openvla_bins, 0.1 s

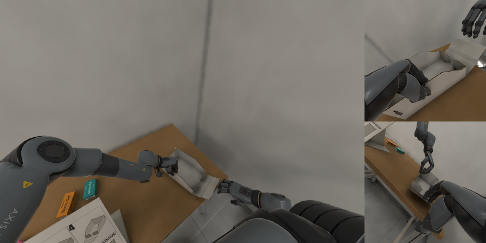R 223 376 613, -25 61 75, -75 -61 25, 60, tips 17 10 124, 27 85 125, 6 86 124, -16 87 121. L -48 299 709, 19 86 48, -71 46 -54, 0, tips 17 -38 123, 24 -52 125, 6 -50 123, -13 -48 121. Base. Camera 759, 0 -77 -64

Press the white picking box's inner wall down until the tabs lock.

127 135 135 128 128 128 167 128 128 128 128 128 128 128 128 128 128 128 128 128 128 128 128 128 128 0 128 128 128 128 128 128 128 128 128 128 128 128 128 128 128
